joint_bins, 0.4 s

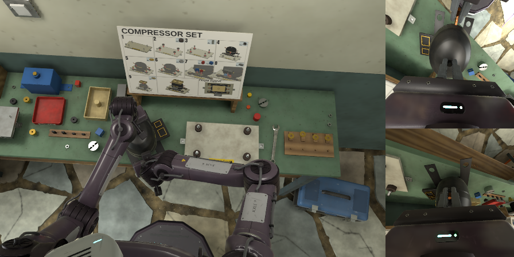R joints 57 19 -102 92 -34 -49 112, 440 56 99, 45 22 -87, -43 90 1, 8. L joints 20 -2 -21 81 25 -101 31, 531 108 157, -1 0 -100, -57 82 1, 12. Torso joints 939. Base. Camera 147 -127 1339, 32 2 -95, 6 -100 0

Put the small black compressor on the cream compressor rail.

107 109 149 114 112 94 155 10 126 127 133 130 113 129 105 0 128 128 128 128
